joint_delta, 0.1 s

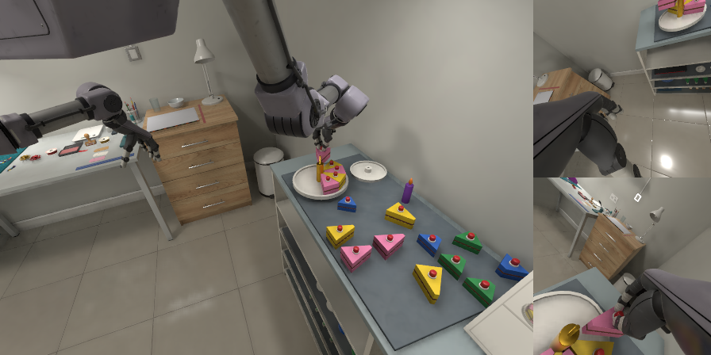R joints 22 1 64 37 -66 -69, 553 -177 135, 5 3 -100, 52 85 5, 5, tips 15 37 124, 21 58 125, 5 57 126, -12 43 55, -28 40 51. L joints -46 13 135 6 -72 6, 167 305 212, -33 4 -94, -94 5 34, 96, tips 15 12 123, 26 -105 124, 5 -106 125, -16 -106 122, -40 -102 103. Torso joints 718. Base. Camera -237 -426 604, 68 44 -58, 47 -88 -11

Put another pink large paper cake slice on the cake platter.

R501500498502500497495t501511497i500495499m500493497r500500500l500500500
